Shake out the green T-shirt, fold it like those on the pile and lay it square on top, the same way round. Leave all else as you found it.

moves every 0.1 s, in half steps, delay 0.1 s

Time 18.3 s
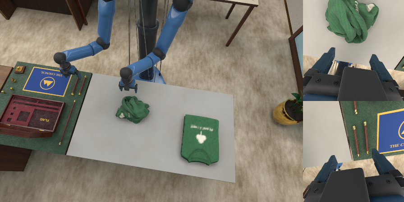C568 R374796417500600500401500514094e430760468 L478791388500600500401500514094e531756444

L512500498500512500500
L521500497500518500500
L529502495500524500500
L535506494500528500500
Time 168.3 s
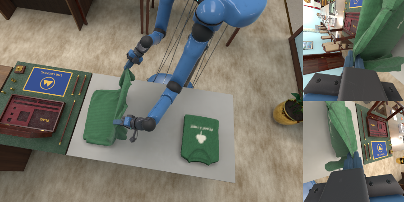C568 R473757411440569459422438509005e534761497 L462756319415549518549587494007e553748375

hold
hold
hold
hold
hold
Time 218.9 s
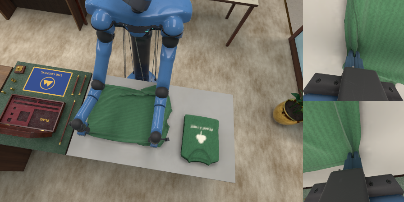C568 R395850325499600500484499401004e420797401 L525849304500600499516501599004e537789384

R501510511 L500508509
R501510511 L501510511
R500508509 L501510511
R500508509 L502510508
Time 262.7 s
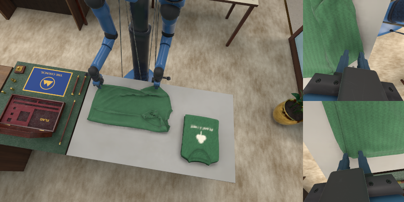C568 R412843422500600500484500401026e441767495 L532843423500600500516500599026e549760498

hold
hold
R501504502 L500504500
R501508502 L499508503
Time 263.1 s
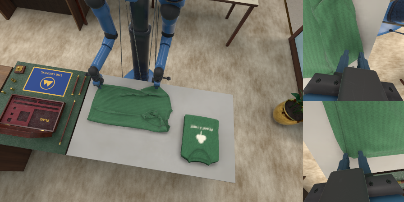C568 R412843423500600500484500401026e441767495 L532843423500600500516500599026e549760497

R502512503 L500512504
R503516505 L503516505
R503518505 L503518505
R503516505499502498500 L500518504
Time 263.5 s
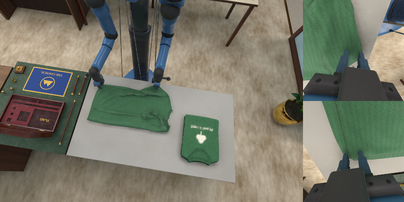C568 R413846424500600500484500401026e441767495 L532846424500600500516500599026e549760497

R502512503 L500514504
R501510502 L501508502
hold
hold
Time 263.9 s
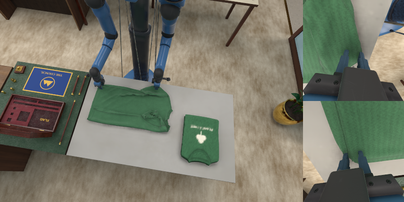C568 R413849424501600500483500401026e441767495 L532849425500600500516500599026e549760497

hold
hold
hold
L499500503
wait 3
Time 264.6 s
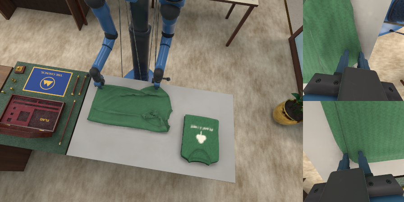C568 R413849424500600500483500401026e441767495 L532849425500600500516500599026e549760497

L500502500
R500502500 L500504500
R500504500 L500506500
L500506500
L500506500
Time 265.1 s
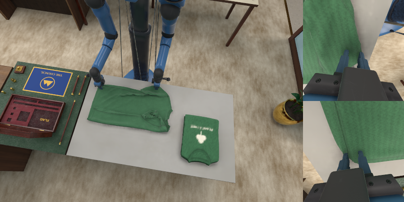C568 R413849424501600499483500401026e441767495 L532849425500600500516500599026e549760497

R500502500
R500504500
L500504500
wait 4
R500504500
hold
hold
hold
R500504500503500501490 L500504500500500500490
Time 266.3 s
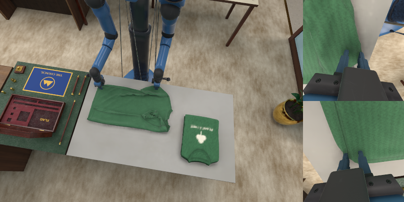C568 R413849424501600499483499401026e441767495 L532849425500600500516500599026e549760497

R500502500503500501490 L500506500500500500490
R500504500500500500490 L500504500500500500490
R501504502500500500491
R501502502500500500492 L501506502500500500491
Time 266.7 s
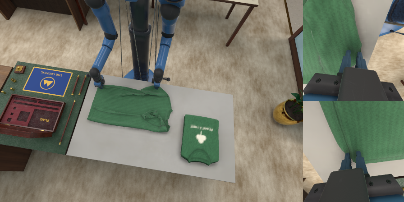C568 R413849424500600500483500401008e441767495 L532849425500600500516500599017e549760497

L501504502500500500492
R501504502500500500495 L501504502502500499495
hold
hold
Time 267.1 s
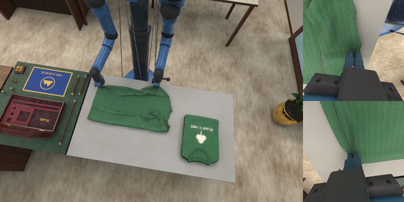C568 R413849424500600499483499401003e441767495 L532849425500600500516500599007e549760497

R501504502502500499500
L500506500
hold
hold
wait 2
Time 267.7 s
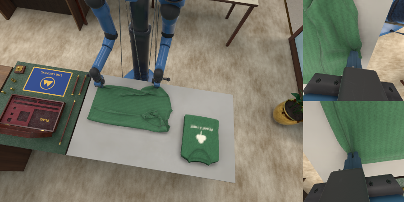C568 R413849424500600500483500401003e441767495 L532849425500600500516500599000e549760497

hold
hold
hold
hold
hold
hold
hold
hold
hold
hold
hold
L501508502
L501506502
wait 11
L501508502
hold
L501506502
hold
hold
hold
hold
hold
hold
hold
hold
R500504500 L500506500
R501504497 L499506498
R500504496 L500506496
R499504494 L499506494
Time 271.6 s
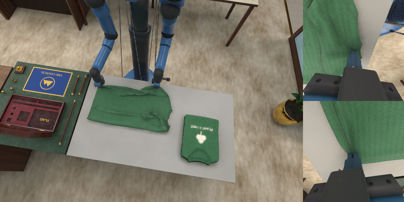C568 R413849424501600500483500401003e441767495 L532849425500600500516500599000e549760497

R499504494 L499506494
R499504494 L499506494
R500504491 L499506494
R500504491 L499506494
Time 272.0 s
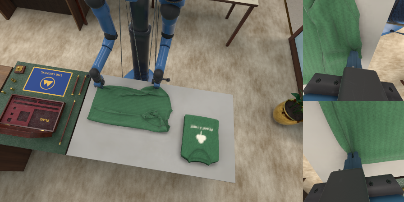C568 R413849423501600500484500401003e440767494 L532849423500600500516500599000e549761495

R499504494 L499506494
L500504496
hold
hold
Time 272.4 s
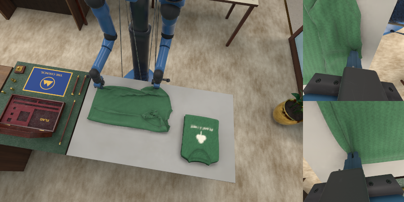C568 R413849422501600500484500401003e440767493 L532849423500600500516500599000e549761495

R500506500 L501506497
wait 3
L499500498
L500498500
L500496500
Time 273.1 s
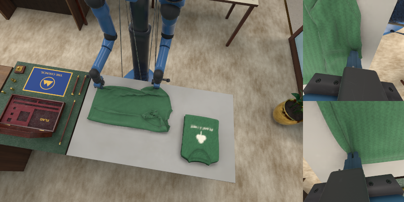C568 R413849422501600500484500401003e440767493 L532849423500600500516500599000e549761495

L499494498498498501500
L499496498
L500498500500500500500
hold
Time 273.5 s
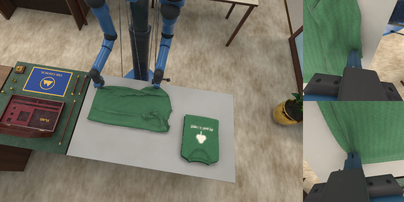C568 R413849422501600500484500401003e440767493 L532848423500600500516500599000e549761496

hold
L500500500500500500538
L499498503
L499496503
L500496504
L500496504
